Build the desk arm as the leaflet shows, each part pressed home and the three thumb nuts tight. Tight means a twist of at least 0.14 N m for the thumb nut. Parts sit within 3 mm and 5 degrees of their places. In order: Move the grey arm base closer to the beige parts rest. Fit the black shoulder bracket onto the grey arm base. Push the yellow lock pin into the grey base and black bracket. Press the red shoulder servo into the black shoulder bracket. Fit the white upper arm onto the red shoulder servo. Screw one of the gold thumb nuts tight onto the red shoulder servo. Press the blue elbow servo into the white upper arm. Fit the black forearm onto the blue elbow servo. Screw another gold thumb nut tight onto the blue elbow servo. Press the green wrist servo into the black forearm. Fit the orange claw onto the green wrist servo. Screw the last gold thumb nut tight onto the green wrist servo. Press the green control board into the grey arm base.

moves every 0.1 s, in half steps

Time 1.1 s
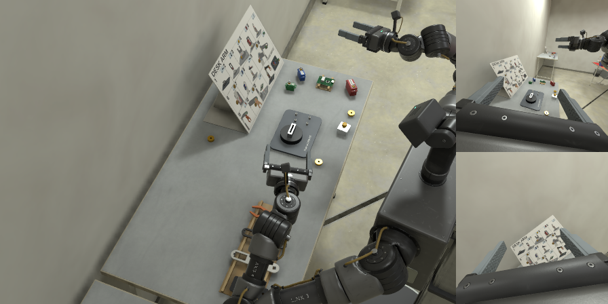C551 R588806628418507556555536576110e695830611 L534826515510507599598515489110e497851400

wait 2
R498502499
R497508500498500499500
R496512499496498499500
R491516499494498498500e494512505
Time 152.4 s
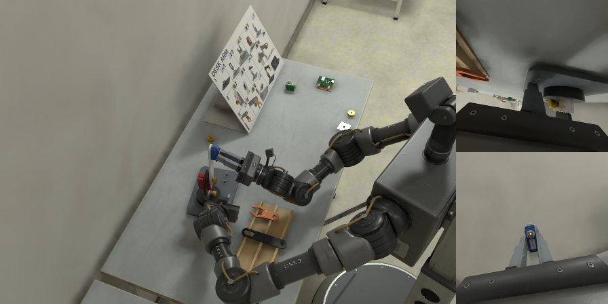C551 R480854535411468532525525594019e587872553 L486907523516568572403498523000e494849415

R492508501e490486510
Re490482510
R486508502
R482508504 L503548492
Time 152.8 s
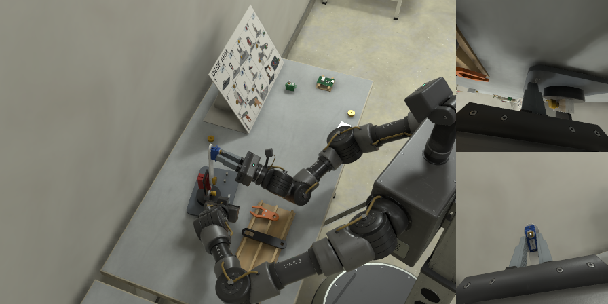C551 R479854535411468532525525594019e585869554 L486907523516568572403498523000e494849415

R474508506498498496500 L503550492
R467508508499498494500 L503550492
R467510508499498494500 L503552492
R471508506499498494500
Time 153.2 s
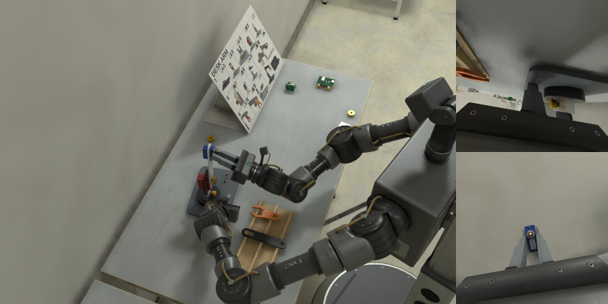C551 R476854536410470531525525594019e584868553 L486907522516567572403498524000e495850415

R471510506498500493500 L503552492
R467510508498500493500e489482502
R468510506
R470510508
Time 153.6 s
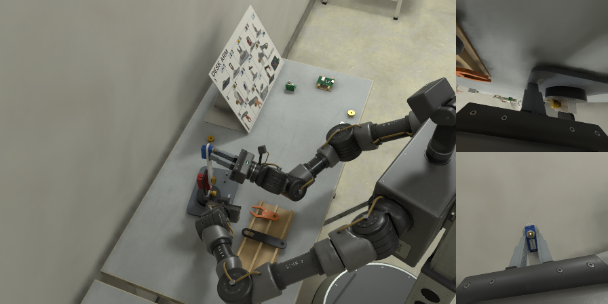C551 R474854536409473532525525593019e583866554 L487907522516567572403498523000e495850415

R470510508500498497500
hold
hold
R478510506
R485510504500500500500
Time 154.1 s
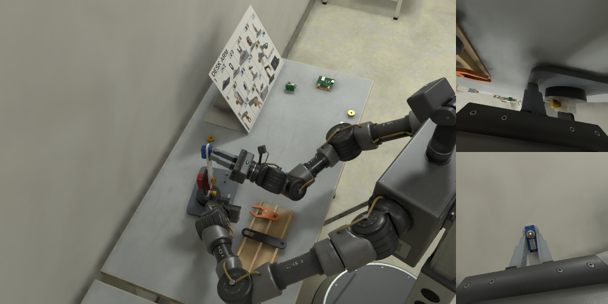C551 R475854536409472532525525594019e583866554 L487907522516568572403498523000e495850415

R493510502500500503500
R503512500501500506500
R508512499502500507500
R511512498502500507500e502506497
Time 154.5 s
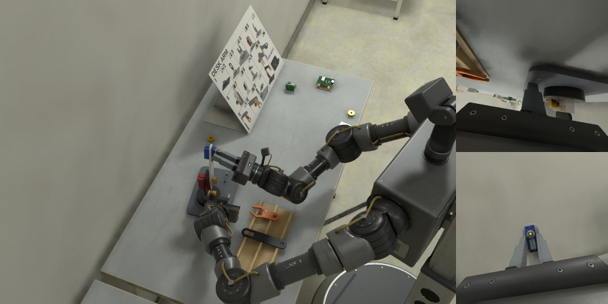C551 R477854536411467531524525594019e584868554 L486907523516567572403498523000e494850415

R508512499501500506500e500502497
R501510498
hold
hold
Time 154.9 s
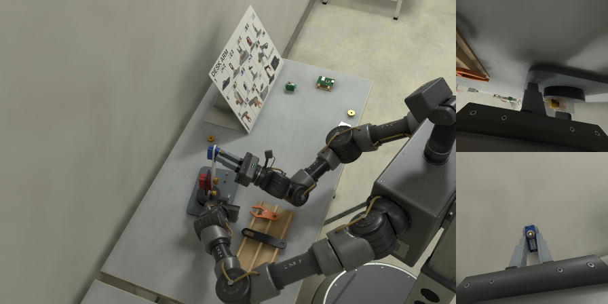C551 R479855535412464531523525594019e584868553 L486907523516567572403498524000e495850415

hold
R493506502500500500500
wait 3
R492506501498500499513
hold
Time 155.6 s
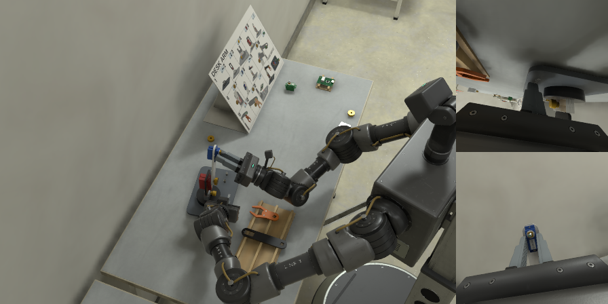C551 R479855535412464531523525594020e584868553 L486907523516567572403498523000e495850415

hold
R493506502501500498500
R496508502 L502542494490500497500
R504512498 L501518498496500499500
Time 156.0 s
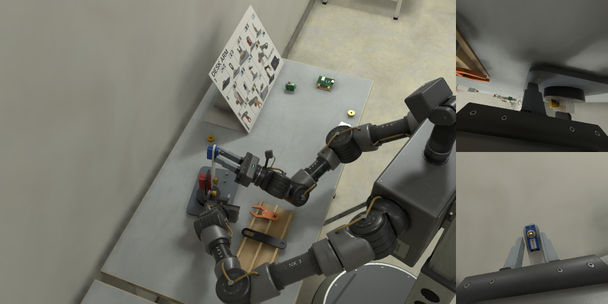C551 R480855535412464531523525594032e584868554 L486907522516567572403498523000e495850415

R515518493500500497500e513520499 L499494502500500500500
R527518490e520530500 L500474503
R538510493502496501500e525530516 L509456501496504499500
R544504500503482502500e532524561 L530452497489510495500
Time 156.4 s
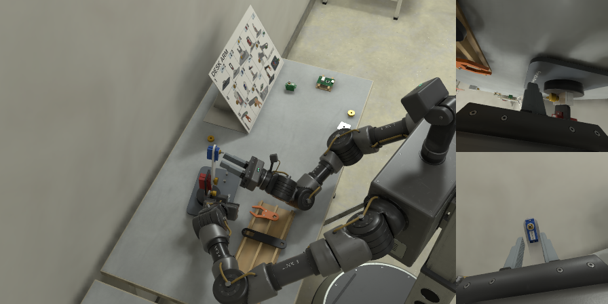C551 R484858533411465530522524594032e588873555 L486903522518567572403499524000e494847414

R552500511503466500500 L551448498482518487540
R567498520502454494500 L569444501476532482540
R580496526499446487500 L579442503475544484540
R590492533495444479500e574422683 L584448507477556491540
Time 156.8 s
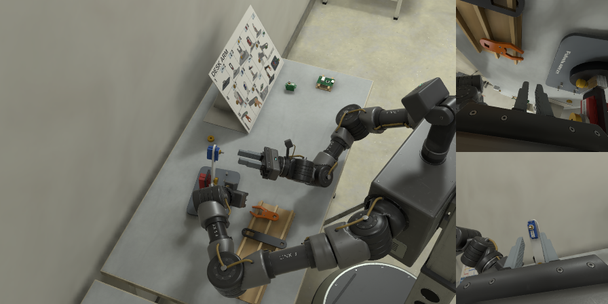C551 R499858536405469500493524597032e599870586 L500890522539574555411514544022e489838425

R593490538492450470500e579394669 L581462512482566501528e480434609
R595490550489458457500e590368655 L572480520492574514500e485412613
R593490556485466449500e595348631 L558498522502578524500e496412604
R588486562483478445500e594334606 L543512519511578533500e504434592
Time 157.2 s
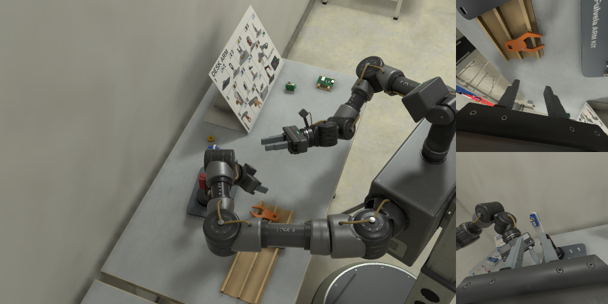C551 R519855546404496472472538588032e618844619 L515885526552582524445511582050e487822447

R582486565481492444500e587334574 L527518514514574538500
R572486565480502446500 L517520507515572543500
R566486566479512447500 L512518501514570545500e512446551
R565482570479520450500 L509514494511572545500e516438549
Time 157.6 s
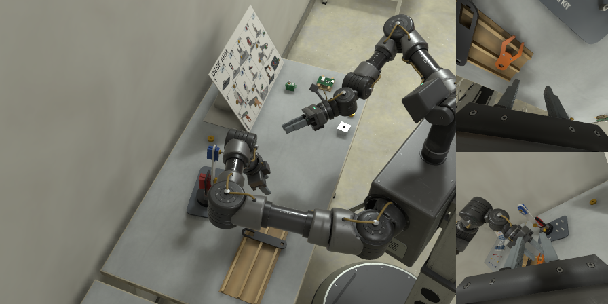C551 R536852560409528470492560580032e637811630 L520890528533594509497491600050e489812461

R564482572480528453500 L507506488508568543500
R564478579477538453500e558360478 L505500479502566541500e521444540
R561474582476546458500e555366466 L502494474500560534500e523440537
R563472586477556463500e554394467 L500492476497546525500e518456526
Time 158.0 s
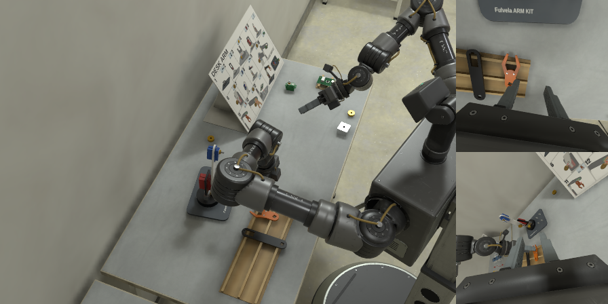C551 R548848573415549482526569568032e650784627 L521890525509600503543493590050e493799470

R566468593475564467500e553410462 L501494481495530516500
R566464596474572474500e546414457 L500496493499514509500
R568460600476580482500e539428459
R567456598478586493500e532440464 L500500500500500500500
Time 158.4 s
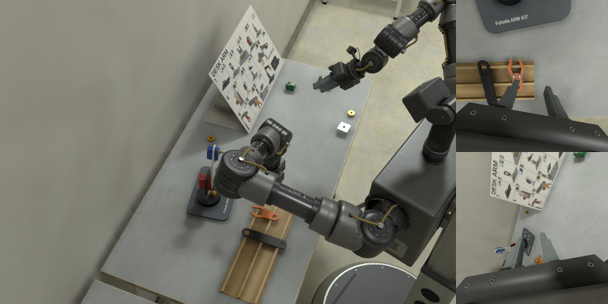C551 R566840595427566514568570524032e662767619 L521889522499600501560500580050e495796472

R565456597479586502500e524452468
R560456594482582511500e517460470
R551462579487572515500e505474479
R539470558491556516500e497480483
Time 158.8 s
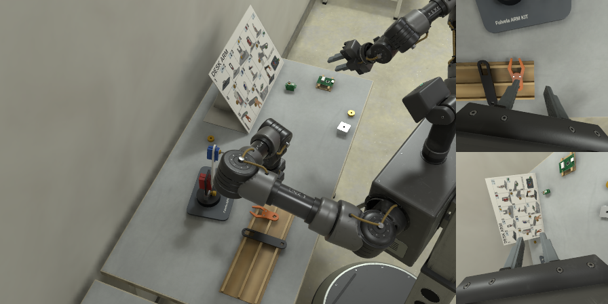C551 R579831614439566544562574474032e667760614 L521889521499600500560500580050e495796472

R527476542495540514500
R512486521498522506500
hold
hold
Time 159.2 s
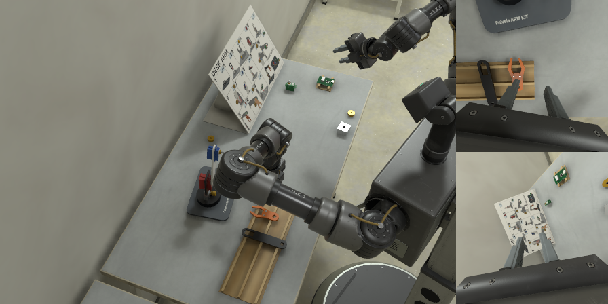C551 R582828619444564553552576462032e667758612 L521889521499600500560500580050e495796472

hold
R502500501
hold
L501498498
L505496496
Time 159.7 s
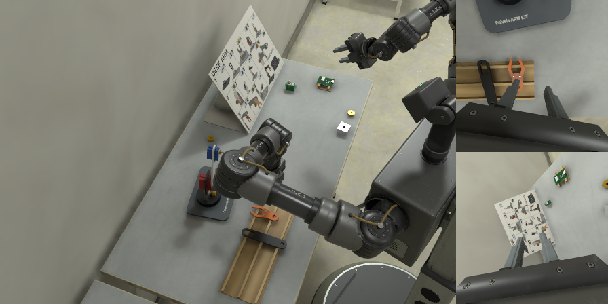C551 R583828619445564553552576462032e666757612 L521889522499600500560500580050e495796472

L505494496
L504494498
L501498498
hold
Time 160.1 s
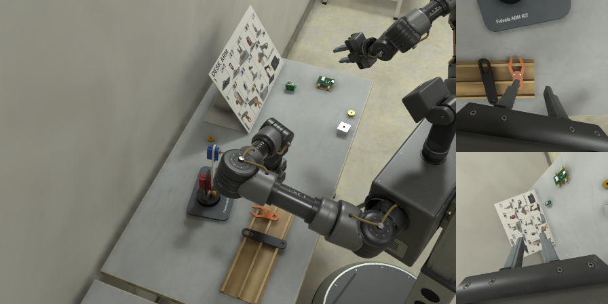C551 R583828619445564553552576462032e666757612 L522888521499600500560500580050e495795472

hold
hold
B496500508
B488500524
R501498496 B478499544
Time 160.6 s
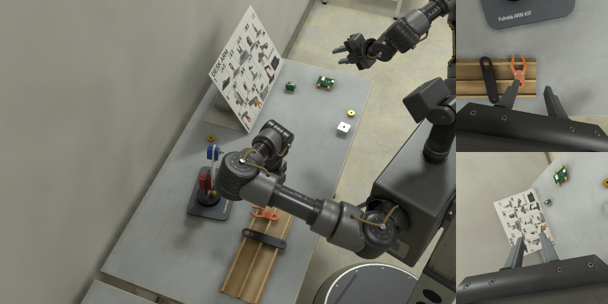C551 R581829617444564552553576462032e665757611 L522888518499600500558500581050e497796467

L503496492 B472498560
R500494490 B470498567
L499500494 B471498563
L499502502 B476498551
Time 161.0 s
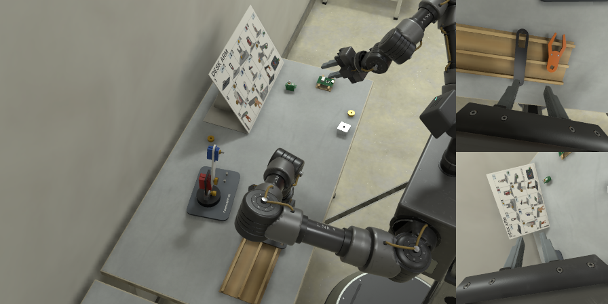C551 R569827597436564542558577472032e653757607 L528888490499600501544500590050e510795437

B485499535
R501502506
R500502507 L497502508
hold
